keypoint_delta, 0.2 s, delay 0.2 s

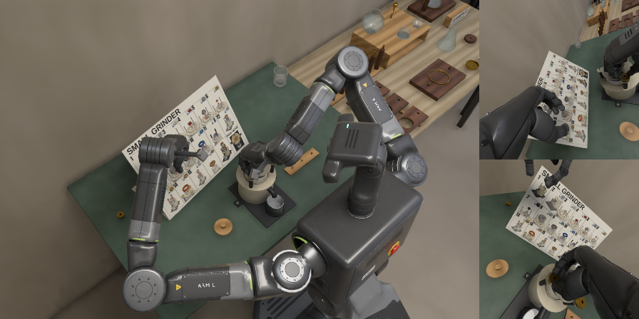R 27 1082 711, 0 100 -1, -73 0 69, 10, tips 13 34 123, 23 59 125, 6 60 125, -10 40 65, -21 39 59. L -175 986 677, 0 100 0, -9 0 -100, 26, tips 16 -27 124, 24 -67 126, 6 -68 125, -10 -40 66, -22 -39 60. Base. Camera 2078, -1 82 57, 100 1 0

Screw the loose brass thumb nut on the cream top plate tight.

R500505500475500503528499501t503509498i500496499m500496498r500500495l501501496 L499500500501500495501499504t500500500i500500500m500500500r500499500l500500500 B500500500
